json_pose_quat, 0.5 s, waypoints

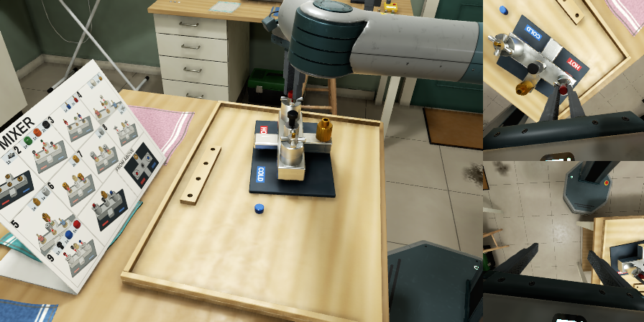R 476 -215 264, 0 0 -100, 0 100 0, 128. L 584 144 151, 0 0 -100, 91 -42 0, 20. Base. Camera 300 1063 687, 33 -71 -63, -91 -42 0
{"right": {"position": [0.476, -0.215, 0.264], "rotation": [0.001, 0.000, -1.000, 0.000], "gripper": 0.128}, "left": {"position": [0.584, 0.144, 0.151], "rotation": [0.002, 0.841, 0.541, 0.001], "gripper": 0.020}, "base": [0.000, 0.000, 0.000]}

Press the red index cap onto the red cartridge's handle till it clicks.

{"left": {"position": [0.583, 0.144, 0.152], "rotation": [0.000, 0.841, 0.540, 0.000], "gripper": 0.037}}
